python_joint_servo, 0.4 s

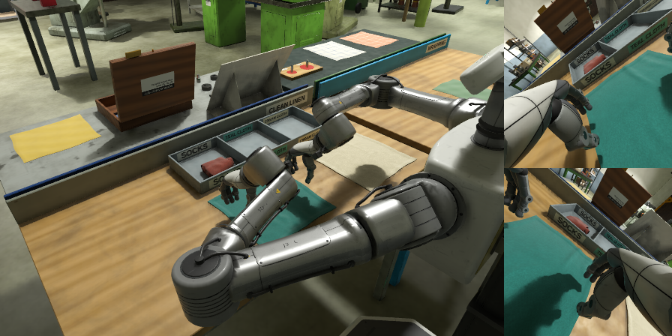R joints 80 29 -65 114 -132 99 -91, 510 55 60, 1 0 -100, 100 7 2, 50, tips 13 18 134, 25 84 136, 6 84 136, -11 84 132. L joints 40 79 -49 144 41 -77 78, 524 286 65, 2 0 -100, -100 0 -2, 50, tips 13 -18 135, 25 -84 136, 6 -84 136, -12 -84 131. Torso joints 653. Base. Camera -108 777 755, 62 -53 -58, -65 -76 -1
right.servo_j([1.397, 0.503, -1.141, 1.988, -2.296, 1.726, -1.582])
right.gripper.move(0.050)
right.move_thumb(0.013, 0.018, 0.134)
right.move_index(0.025, 0.084, 0.136)
right.move_middle(0.006, 0.084, 0.136)
right.move_ring(-0.011, 0.084, 0.132)
left.servo_j([0.703, 1.384, -0.854, 2.517, 0.721, -1.351, 1.353])
left.gripper.move(0.050)
left.move_thumb(0.013, -0.018, 0.135)
left.move_index(0.025, -0.084, 0.136)
left.move_middle(0.006, -0.084, 0.136)
left.move_ring(-0.012, -0.084, 0.131)
torso.move(0.653)
base.move(0.000, 0.000, 0.000)

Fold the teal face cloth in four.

right.servo_j([1.403, 0.456, -1.217, 1.940, -2.330, 1.724, -1.483])
right.move_ring(-0.011, 0.084, 0.131)
left.servo_j([0.568, 1.332, -0.808, 2.513, 0.621, -1.359, 1.325])
left.move_thumb(0.013, -0.018, 0.134)
